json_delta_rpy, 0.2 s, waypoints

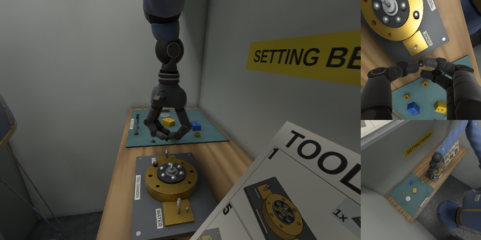R 612 -225 78, 0 1 -100, -61 80 0, 4, tips 0 -15 159, 15 14 161, -15 9 159. Camera 394 -649 328, 49 79 -37, 86 -51 5

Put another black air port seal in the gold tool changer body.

{"arm": {"position": {"x": 2.4, "y": -50.2, "z": 8.6}, "rotation": {"roll": -0.4, "pitch": 0.1, "yaw": -14.0}, "grip": 0.00, "thumb": {"thumb_x": 0.0, "thumb_y": 1.8, "thumb_z": -1.5}, "index": {"index_x": 0.0, "index_y": -2.9, "index_z": -1.8}, "middle": {"middle_x": 0.0, "middle_y": 0.5, "middle_z": 0.0}}}
